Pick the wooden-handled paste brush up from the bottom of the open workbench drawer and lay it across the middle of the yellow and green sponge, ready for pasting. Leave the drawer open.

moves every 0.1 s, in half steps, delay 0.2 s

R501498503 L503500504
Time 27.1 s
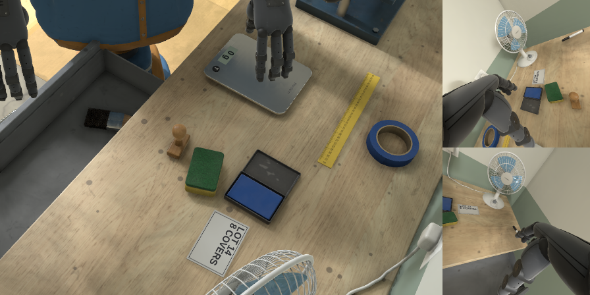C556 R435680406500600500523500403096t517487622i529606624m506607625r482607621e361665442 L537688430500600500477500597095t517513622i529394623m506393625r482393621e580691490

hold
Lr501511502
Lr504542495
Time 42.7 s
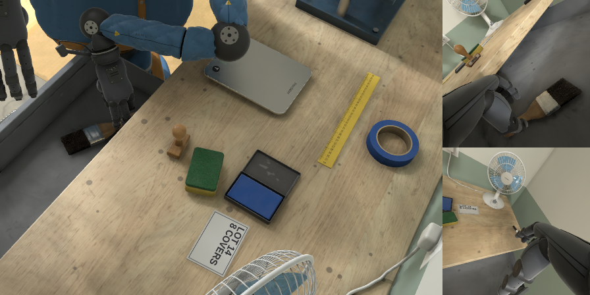C556 R435680406500600500523500403096t517487622i529606624m506607625r482607621e361665442 L463775453500600500449500586045t517484624i526422625m506422625r487459566e528723472

L504518505498498499500
L503510504
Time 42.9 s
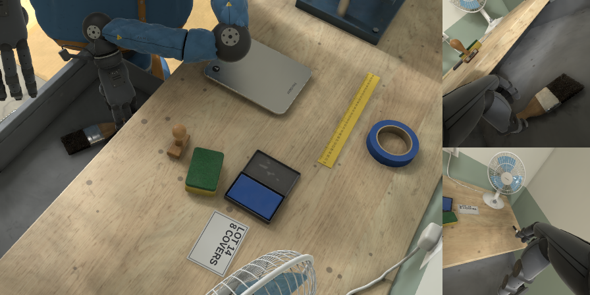C556 R435680406500600500523500403096t517487622i529606624m506607625r482607621e361665442 L463778454500600500449500586045t517484624i526422625m506422625r487459566e529724473

hold
L501500503
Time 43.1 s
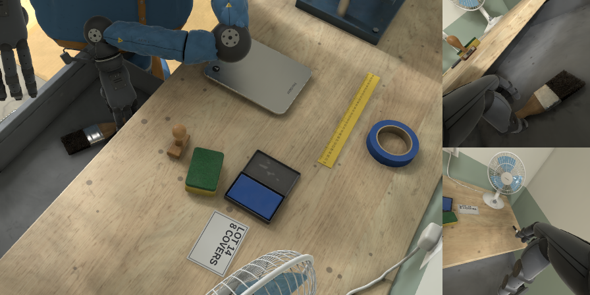C556 R435680406500600500523500403096t517487622i529606624m506607625r482607621e361665442 L464781454500600500448500585045t517484624i526422625m506422625r487459566e529725474

hold
hold
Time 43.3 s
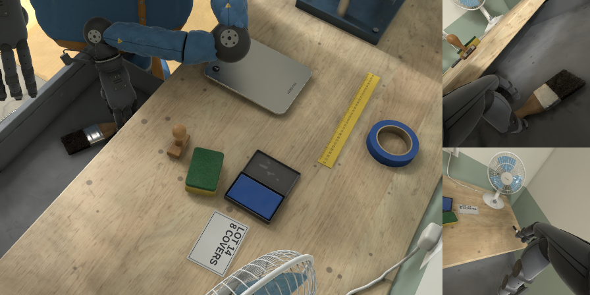C556 R435680406500600500523500403096t517487622i529606624m506607625r482607621e361665442 L464781454500600500448500585045t517484624i526422625m506422625r487459566e529726474

L501502503
L501506503
L501510503
L501510503
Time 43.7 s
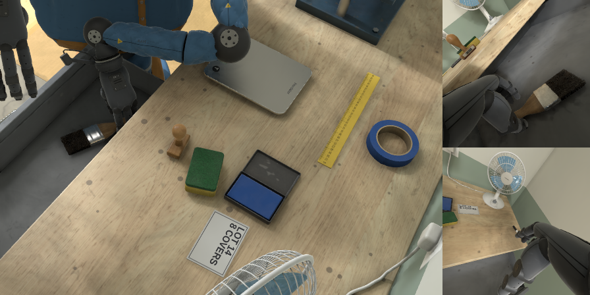C556 R435680406500600500523500403096t517487622i529606624m506607625r482607621e361665442 L464781454500600500448500585045t517484624i526422625m506422625r487459566e529726474

L503510504
L503510504e496496498
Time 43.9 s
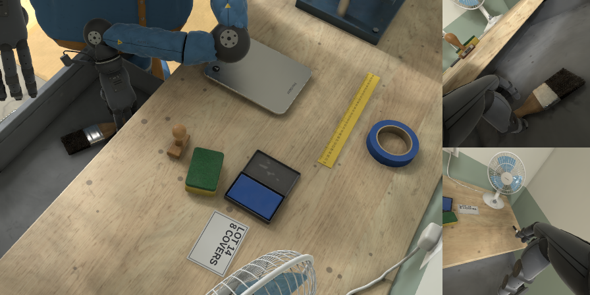C556 R435680406500600500523500403096t517487622i529606624m506607625r482607621e361665442 L464783454500600500448500585045t517484624i526422625m506422625r487459566e529726474

L503510504
L501506503
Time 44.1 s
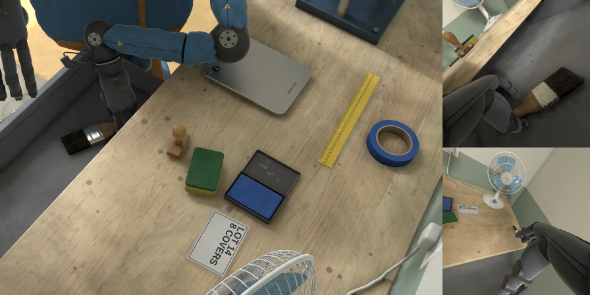C556 R435680406500600500523500403096t517487622i529606624m506607625r482607621e361665442 L464784454500600500448500585045t517484624i526422625m506422625r487459566e529727475

L501506503
L502504501
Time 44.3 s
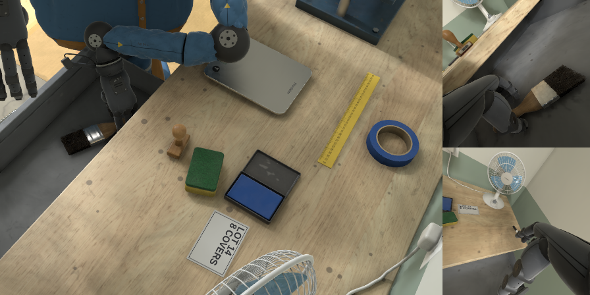C556 R435680406500600500523500403096t517487622i529606624m506607625r482607621e361665442 L464785454500600500448501585045t517484624i526422625m506422625r487459566e528726474

hold
L503502504
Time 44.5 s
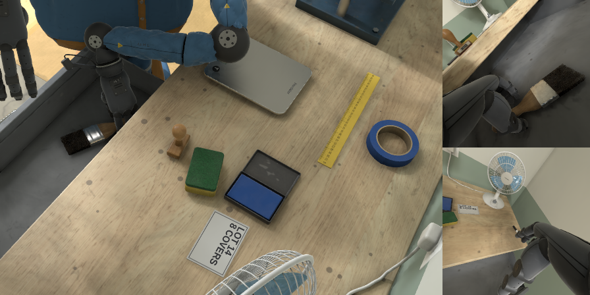C556 R435680406500600500523500403096t517487622i529606624m506607625r482607621e361665442 L464786454500600500448500585045t517484624i526422625m506422625r487459566e528727475

hold
L501498503
Lt500500499
hold
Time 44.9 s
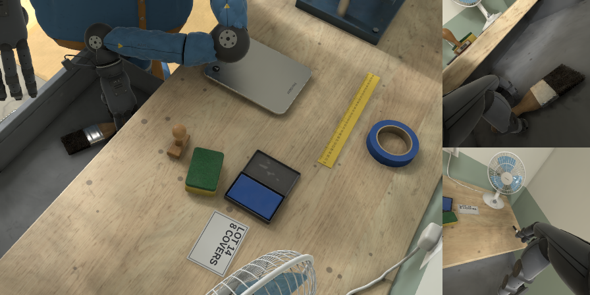C556 R435680406500600500523500403096t517487622i529606624m506607625r482607621e361665442 L464786454500600500448500585045t517484624i526422625m506422625r487459566e529727475

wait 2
Lt500500501
Lt500499501i500502500m500502500
Lt500495500i500505500m500505500
Lt500495500m500506500
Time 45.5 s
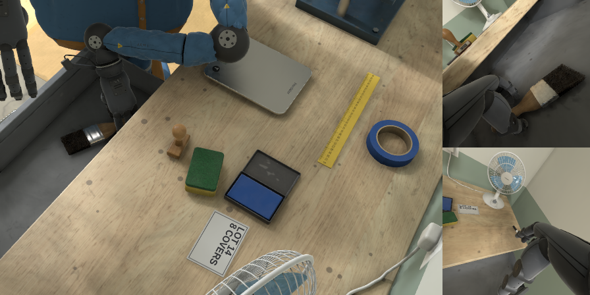C556 R435680406500600500523500403096t517487622i529606624m506607625r482607621e361665442 L464786454500600500448500585045t517484624i526422625m506422625r487459566e528727475

Lt500495500i500505500m500506500
Lt500496500i500505500m500506500
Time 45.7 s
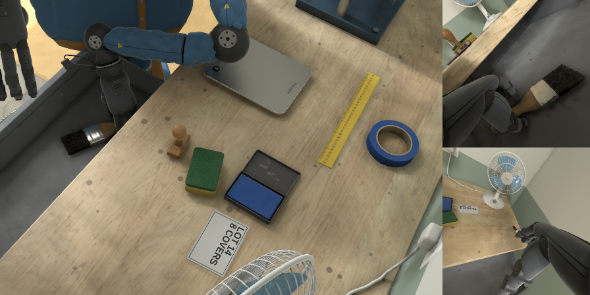C556 R435680406500600500523500403096t517487622i529606624m506607625r482607621e361665442 L464786454500600500448500585039t517482624i526425625m506426625r487459566e528727475

Lt500496500i500505500m500506500
Lt500496500i500505500m500506500
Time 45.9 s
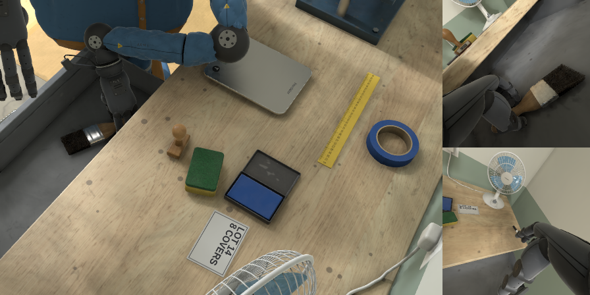C556 R435680406500600500523500403096t517487622i529606624m506607625r482607621e361665442 L464786454500600500448500585033t517479624i526428625m506429625r487459566e528727475

Lt500496500i500505500m500506500
Lt500495500i500505500m500506500
